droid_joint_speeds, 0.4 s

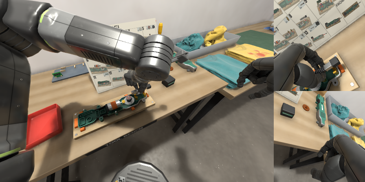R joints 109 68 -59 125 -95 96 -139, 432 -275 153, 2 -9 -100, 98 20 0, 18, tips 15 24 124, 15 70 125, 6 43 74, -10 41 66, -22 39 59. L joints 135 20 -104 116 89 -98 127, 446 67 83, 0 0 -100, -81 -59 0, 6, tips 15 -37 124, 24 -58 125, 6 -58 125, -10 -43 56, -22 -42 51. Torso joints 163. Base. Head 11 37. Camera 175 16 379, 65 16 -74, 19 -98 -4

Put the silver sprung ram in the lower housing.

[0.00, 0.00, 0.00, 0.00, 0.00, 0.00, 0.00, 0.82, 0.000, 0.000, 0.000, 0.000, 0.000, 0.000, 0.000, 0.000, 0.000, 0.000, 0.000, 0.000, 0.000, 0.000, 0.000, 0.00, 0.02, 0.00, 0.01, -0.01, 0.00, -0.01, 1.00, 0.000, 0.000, 0.000, 0.000, 0.000, 0.000, 0.000, 0.000, 0.000, 0.000, 0.000, 0.000, 0.000, 0.000, 0.000, 0.000, 0.000, 0.000, 0.000, 0.00, 0.00]
